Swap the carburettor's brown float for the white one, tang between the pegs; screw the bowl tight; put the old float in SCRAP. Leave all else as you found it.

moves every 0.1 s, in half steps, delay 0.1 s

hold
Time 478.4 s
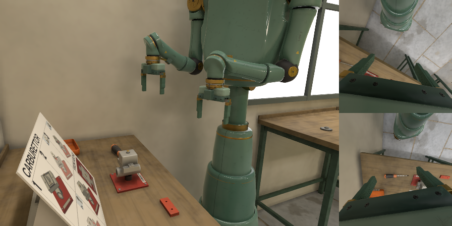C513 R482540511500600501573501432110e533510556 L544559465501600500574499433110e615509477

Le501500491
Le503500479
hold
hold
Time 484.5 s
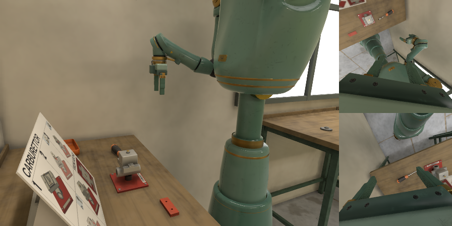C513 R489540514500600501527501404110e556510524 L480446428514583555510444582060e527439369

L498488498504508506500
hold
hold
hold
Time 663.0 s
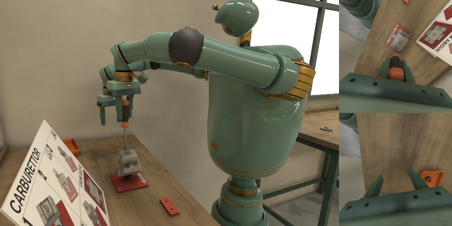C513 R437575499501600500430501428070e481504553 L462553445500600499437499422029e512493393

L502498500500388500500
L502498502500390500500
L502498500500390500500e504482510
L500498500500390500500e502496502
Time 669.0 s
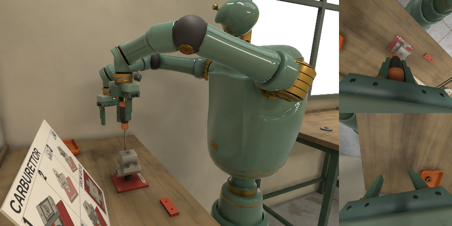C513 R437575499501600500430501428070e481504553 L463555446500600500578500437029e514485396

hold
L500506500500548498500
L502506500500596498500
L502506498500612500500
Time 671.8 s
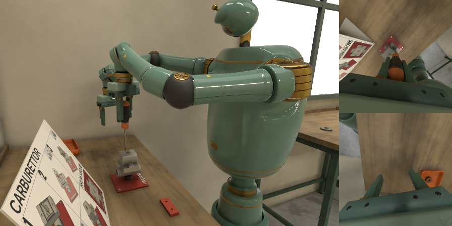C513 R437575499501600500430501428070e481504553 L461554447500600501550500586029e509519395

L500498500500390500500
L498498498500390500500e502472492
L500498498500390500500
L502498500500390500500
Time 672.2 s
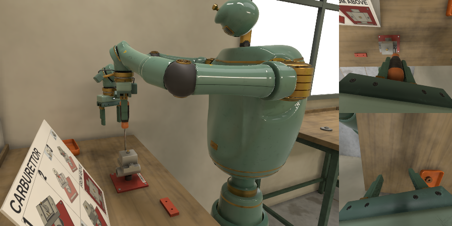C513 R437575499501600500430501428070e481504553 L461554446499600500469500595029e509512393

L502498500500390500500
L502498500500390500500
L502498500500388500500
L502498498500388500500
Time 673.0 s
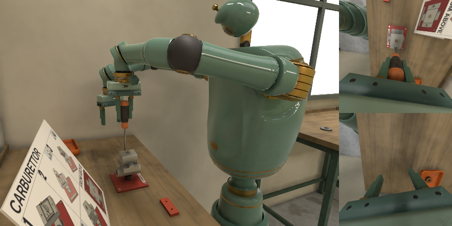C513 R437575499501600500430501428070e481504553 L462554445500600499411499455029e511496392

L502498502500390500500
L502498502500390500500
L502496500500390500500
L502496500500390500500
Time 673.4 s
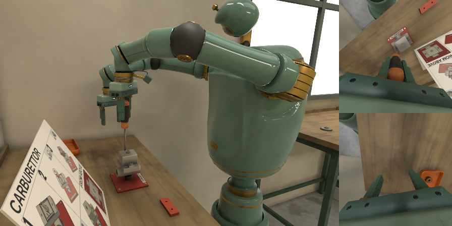C513 R437575499501600500430501428070e481504553 L463554445501600499475499403029e512489395

L502498500500390500500e504484508
L502498500500390500500e502496500
L502500500500396500500e500502498
L502508500500436500500e496512496
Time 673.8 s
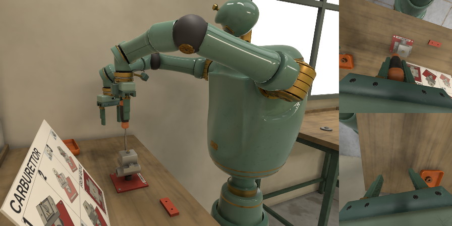C513 R437575499501600500430501428070e481504553 L463553446501600500556499417029e514485397

L502514500500480502500e494518492
L500512500
hold
hold
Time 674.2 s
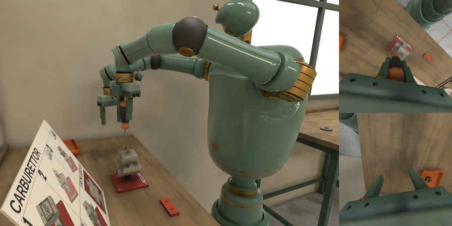C513 R437574499501600500430500428070e481504553 L463554446501600500578499437029e513487396

hold
L500500500
L500492500
L500490500
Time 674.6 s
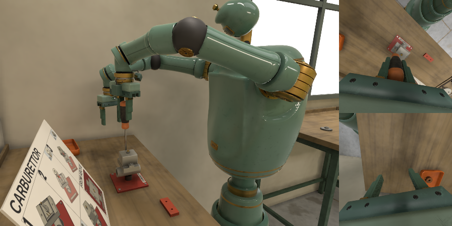C513 R437575499501600500430501428070e481504553 L463554446501600500578499437029e513487396

L502492500500500500500
hold
L502498500
hold
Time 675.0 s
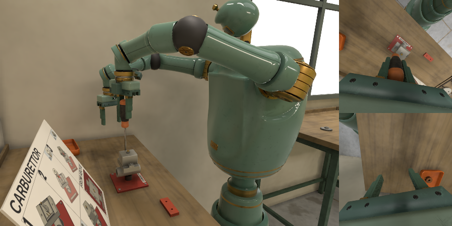C513 R437575499501600500430501428070e481504553 L463553446501600500577500437029e513486396

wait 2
L500502500
L500506502
L500508502
L502508500
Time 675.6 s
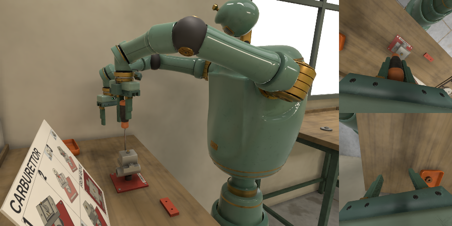C513 R437575499501600500430501428070e481504553 L463554446501600500577500437029e513487396

L502508500
L502508500
hold
hold
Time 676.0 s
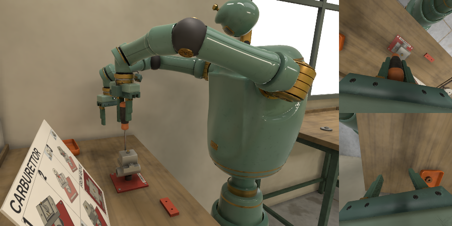C513 R437575499501600500430501428070e481504553 L463555446500600500577500437029e513487396

hold
L502506500500546498500
L502506500500594498500
L500506498500610498500
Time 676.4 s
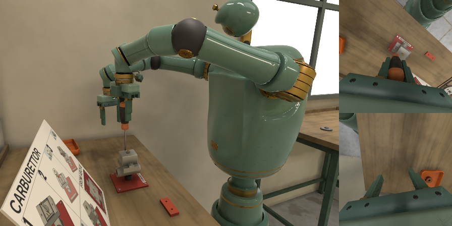C513 R437575499501600500430501428070e481504553 L463555446500600499560499420029e512490395

L500506498502612498500
L500506498502614498500
L500506500500612500500
L502506500500612500500
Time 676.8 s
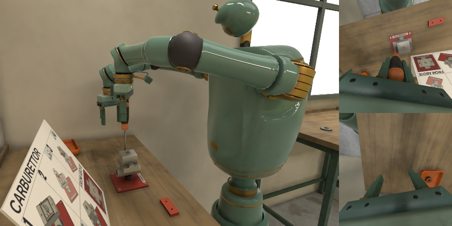C513 R437575499501600500430501428070e481504553 L463555446501600499489499401029e511497393

L500506500500612500500
L500506500502612498500
L500506500502612500500
L502506502502612500500
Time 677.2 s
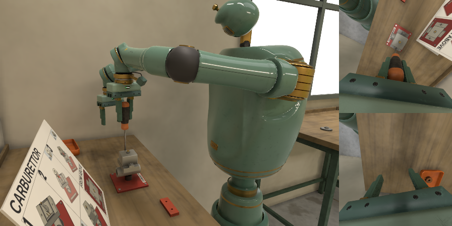C513 R437575499501600500430501428070e481504553 L462555445500600498418499443029e510504392

L500506502502612500500
L500506502502612500500
L502506500502612500500
L502506500502614500500
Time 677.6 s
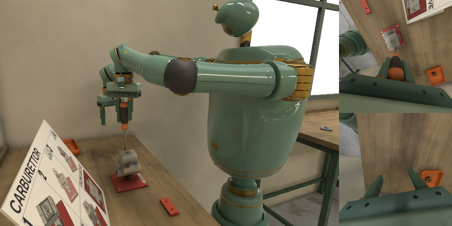C513 R437575499501600500430501428070e481504553 L461555445499600499403500524029e509512393

L502506502502614500500
L500506502502612498500
L500506502502612498500
L502506502502612500500
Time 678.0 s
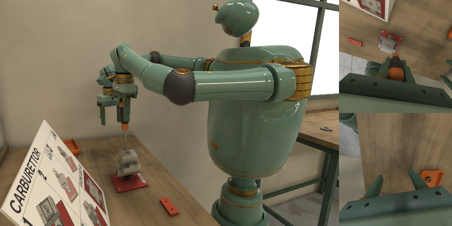C513 R437575499501600500430501428070e481504553 L461555446499600499455500589029e509518395

L502506500502612500500e502522502
L502506500502612500500e502510498
L502504500502604498500e502508500
L502498500502566498500
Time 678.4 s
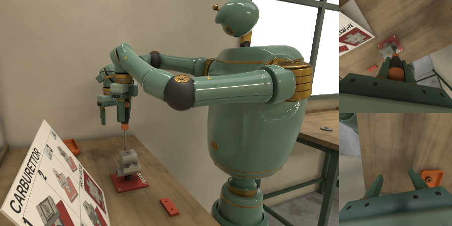C513 R437575499501600500430501428070e481504553 L461555446499600500538500592029e509522396

L502490502502516498500
L502488502500456500500
L502492500500410500500
L502496498500392500500
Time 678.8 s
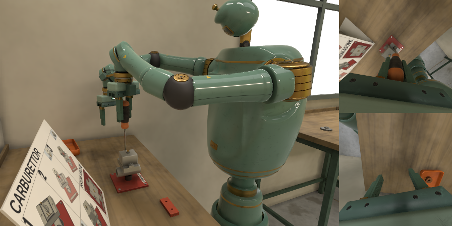C513 R437575499501600500430501428070e481504553 L461554447500600501550500587029e509520396

L500498500500390500500
L500500500500390500500
L502498498500390500500e502478492
L502498498500390500500
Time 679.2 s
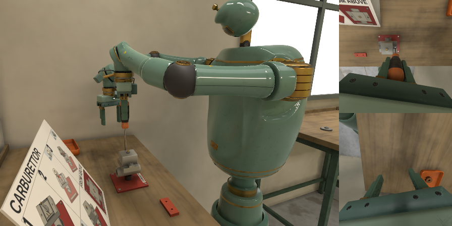C513 R437575499501600500430501428070e481504553 L461554446500600500468500595029e509512393

L500498500500390500500
L500496500500390500500
L502498500500390500500
L502498500500390500500
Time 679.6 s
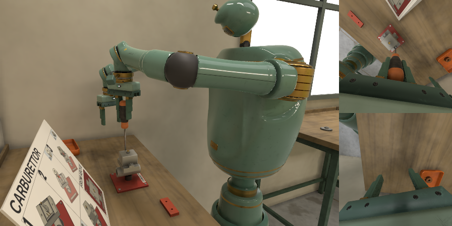C513 R437575499501600500430501428070e481504553 L461554445499600500408500538029e510506392

L502498500500390500500
L502498500500388500500
L502498500500388500500
L502498500500390500500
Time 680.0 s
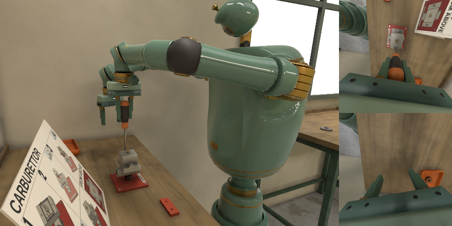C513 R437575499501600500430501428070e481504553 L462554445500600499411499455029e511498392

L502498500500390500500
L502498500500390500500
L502498500500390500500
L502498500500390500500
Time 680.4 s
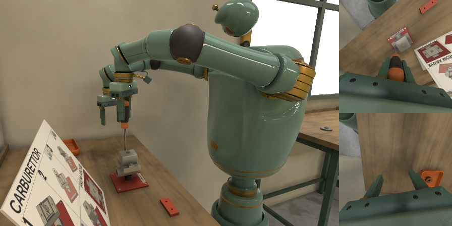C513 R437575499501600500430501428070e481504553 L463554445501600499475499403029e512490394

L502498500500390500500
L502496502500390500500e502490506
L500498502500398500500e500504498
L500510498500436500500
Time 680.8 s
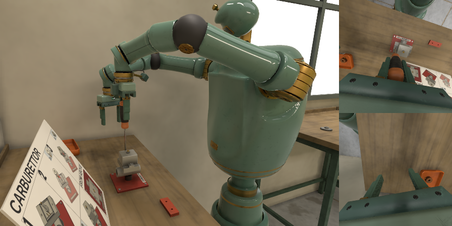C513 R437575499501600500430501428070e481504553 L463554446501600500557499418029e513485397

L502518500
L504512500500498500500
hold
L502510500
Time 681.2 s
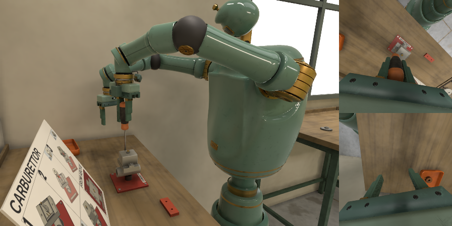C513 R437574499501600500430501428070e481504553 L463555447500600500578500437029e513486397

hold
L502510500500508498500
L502510500500548500500
L502510500500592498500
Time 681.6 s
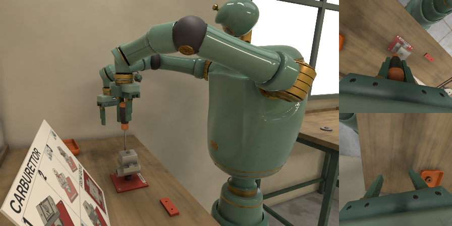C513 R437575499501600500430501428070e481504553 L463555447501600500576499436029e513486397

L500510498500610498500
L500510498502614498500
L500510498502614498500
L500510500500614500500
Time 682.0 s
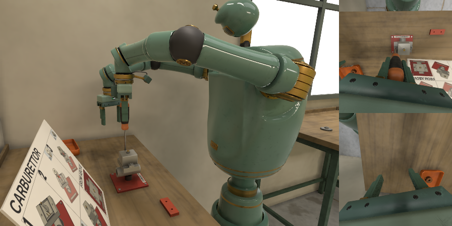C513 R437575499501600500430501428070e481504553 L463555446501600499511499401029e511493394

L502510500500614500500
L500510500502612500500
L500510500502612498500
L500510500502614500500
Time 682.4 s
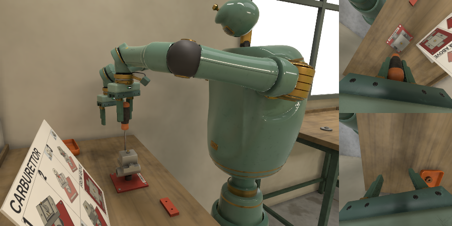C513 R437575499501600500430501428070e481504553 L462555445500600498432499426029e510501392

L502510502502614500500
L500510502502614500500
L500510502502616500500
L500510502502612500500
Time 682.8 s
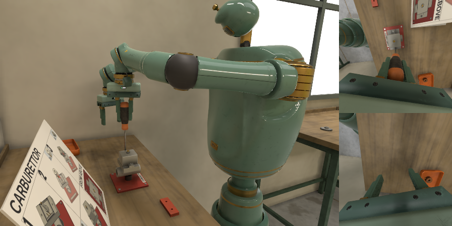C513 R437575499501600500430501428070e481504553 L462555445499600499400499502029e509509392

L502510502502584500500
L502510502502556500500
L500500500500500500500
hold
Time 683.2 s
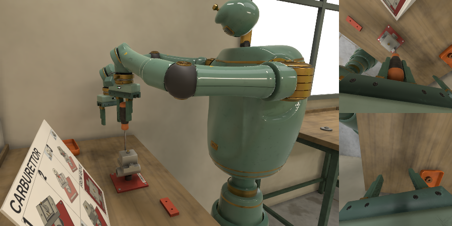C513 R437575499501600500430501428070e481504553 L461555445499600499419499559029e509514393

hold
hold
hold
L500498500
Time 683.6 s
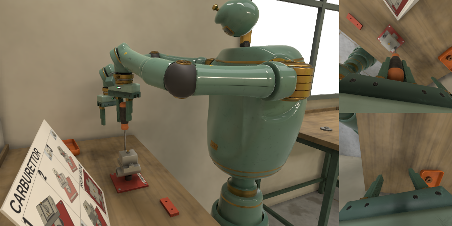C513 R437575499501600500430501428070e481504553 L461555445499600499415499552029e509513393

L500490500
L502480500
L502476500
R502498498 L502476500
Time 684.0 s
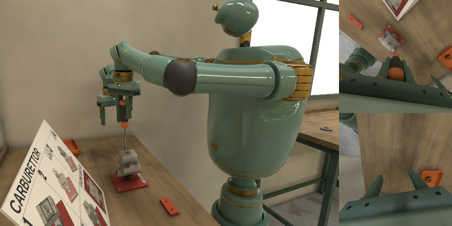C513 R437575499501600500430501428070e481504553 L461552445499600499415499552029e509511393

R508492492498500496500 L502466500
R517482481494500492500 L504456498502502502500
R533466465488500488500 L514456498508504508500
R548450448481500483500 L524464497512506514500
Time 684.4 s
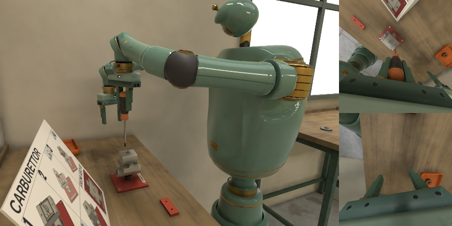C513 R439572496505600496430501428070e481503553 L462545445497600501415497553029e509506392

R560436434477500477500 L532480497519508519500
R568428424475500473500 L540496497523510525500
R569424422473500471500 L544506495525512527500
R569422420471500471500 L546510494527514529500e538580431
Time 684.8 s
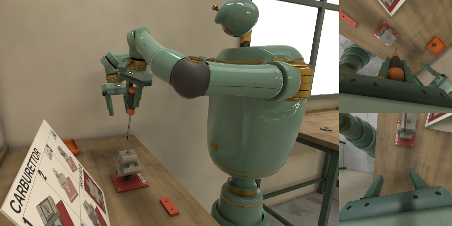C513 R452558480522595479430500428070e481499552 L469541445481597516421475556029e513510379

R569422420471500471500 L548510496527512531500e544586439
R569424422473500471500 L548508494525512531500e548582446
R568426424473500471500e489526480 L542506495521510527500
R566434428473500473500e483554479 L534506497517508523500
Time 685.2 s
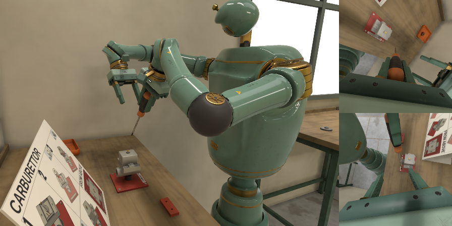C513 R468541463541583461430500428070e481496548 L479543443461584537436446555029e523528365

R558456438479500479500e487544478 L524504499511506516500
R552480444483500483500 L516502499506504510500
R546506452
R541528463496500496500
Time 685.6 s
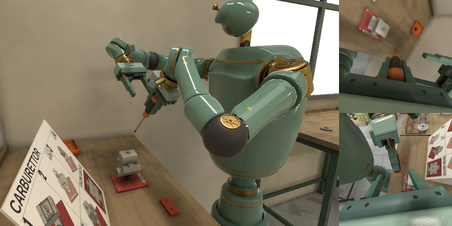C513 R480533449552569450430500428070e478505544 L484544443454576545445435553029e530538360

R533534469
R527532473498500498500
R523526479
R518520485
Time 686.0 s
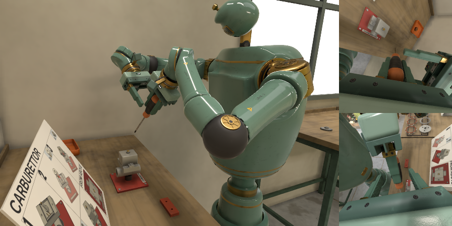C513 R487541442553568449431500428070e477510539 L484544443454576545445436553029e530538360

R510512492
R506506496
hold
R500500500500500500460
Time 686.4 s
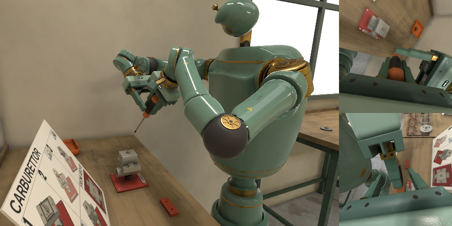C513 R489543440553568449431500428070e477511539 L484544443454577545445436553029e530538360

R500500500500500500460 L502498500
R502500500500500500460
R502498502500500500467
hold
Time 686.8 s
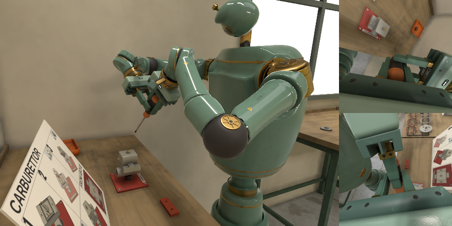C513 R488543440553568449430500428033e477511538 L484544443454577545445436553029e530538360

hold
L500500498500500502531
hold
hold
hold
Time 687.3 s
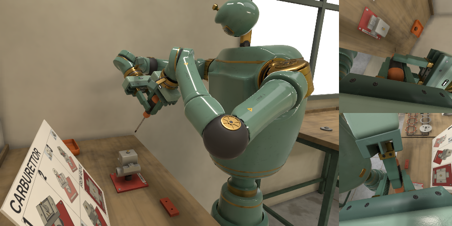C513 R488543440553568449430500428033e477511539 L484544443454576545445435553029e531539359

hold
R500498500
hold
hold
L504494498
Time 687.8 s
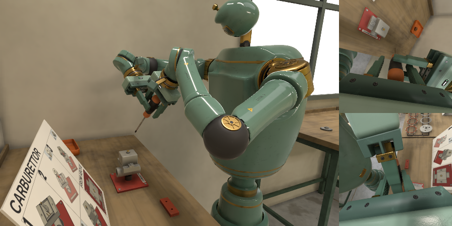C513 R488543440553568449430500428033e477511539 L484544443453576545446435553060e531539359

L508488494
L514476488
L523460479
L533454467498500496504
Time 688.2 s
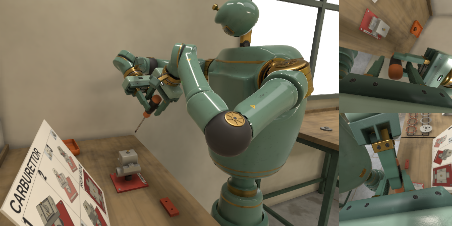C513 R488543440553568449430500428033e477511539 L486540440453576545446435553060e531536358

L540458453494500492500
R500502504498496504500 L546472438488500488513
R496504508496492508500 L550494424481500481500
R489510516495484516500 L551512414475500473513e549456458
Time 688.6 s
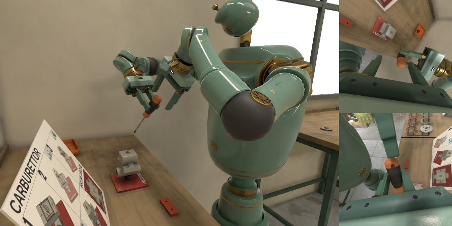C513 R488544441553568449432498427033e477511539 L495533429458582540441443557073e537525349

R479516525491474524500 L553522406471500469500e551462462
R471524535485464533500 L555526402469500467512
R467530543483456539500 L557526400467500467500
R466532547483452541500 L553524406469500469512
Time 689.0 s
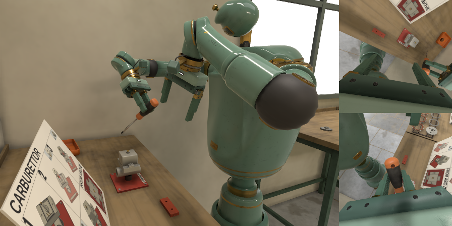C513 R483548447548575454453478415033e477514541 L506538408478596520431470566098e549516340

R464532549483448543500 L547522418473500471500
R462532549485446541500 L536518437479500477500
R462532547487446538500 L523510457485500484500
R462532547489446538500 L513506476490500492500
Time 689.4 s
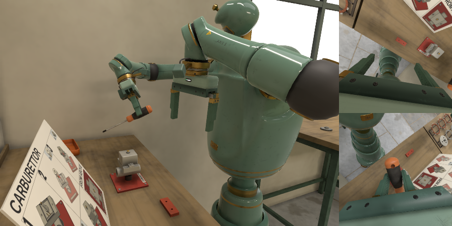C513 R474556458540583462499459409033e478518545 L515542392496600503428495569110e559510336

R464532549489444536500 L506502490
R464532549491442534500 L502500498498500498500
R462530547493440534500
R462530547493440532500
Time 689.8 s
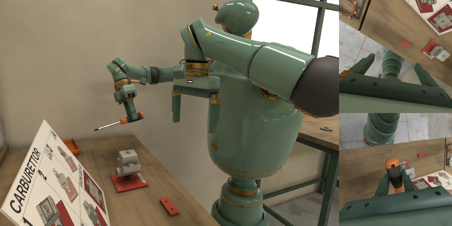C513 R465563469531591471549459423033e480523549 L516543389499600500428499570110e560509335

R464532547495440530500
R464532547497438530500
R464532547499436528500
R465536545501436526500
